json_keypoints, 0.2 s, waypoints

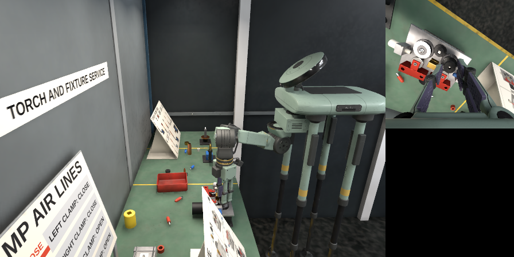R 593 488 124, 0 0 -100, -49 87 0, 32. Base. Camera 712 1342 730, 0 -94 -35, -100 0 -1
{"arm": {"points": [593.4, 488.2, 243.8, 606.1, 465.5, 123.8, 580.6, 510.7, 123.7]}, "base": [0.0, 0.0, 0.000]}

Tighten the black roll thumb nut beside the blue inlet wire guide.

{"arm": {"points": [593.4, 488.1, 243.8, 615.1, 473.7, 123.8, 571.7, 502.1, 123.7]}, "base": [0.0, -0.1, 0.000]}
